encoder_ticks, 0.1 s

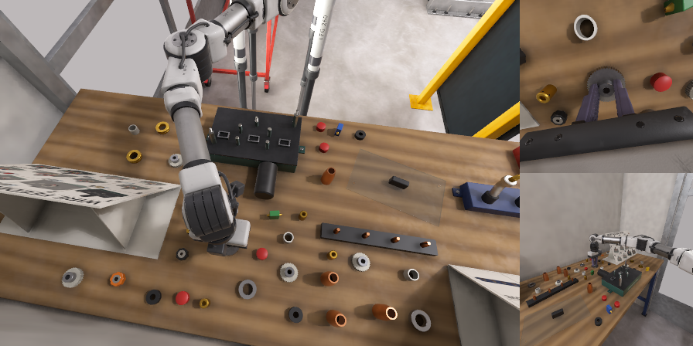R joints 32 92 -90 59 -88 90 -153, 904 -26 25, 1 1 -100, 0 100 1, 23. Torso joints 588. Base. Camera 1002 66 609, -44 -7 -90, -16 99 0
2410,3092,1027,2715,1044,3075,304,23,588,0,0,2048

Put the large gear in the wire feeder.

2411,3105,1035,2715,1052,3088,304,13,589,0,0,2048
